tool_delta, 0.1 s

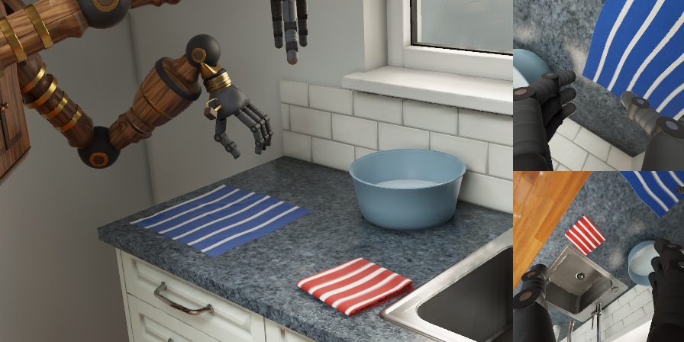R 42 272 1404, 0 100 0, 3 0 100, 126, tips 0 -75 145, 23 74 147, 0 74 147, -23 74 147. L -60 546 1692, 35 93 -8, -83 34 45, 55, tips 0 37 145, 23 -36 147, 0 -36 146, -23 -36 147. Camera 718, -3 34 94, 100 8 0

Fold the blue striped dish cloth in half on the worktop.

R500499500500500500500 L507520495498504517501t500500500i500500500m500500500r500501501
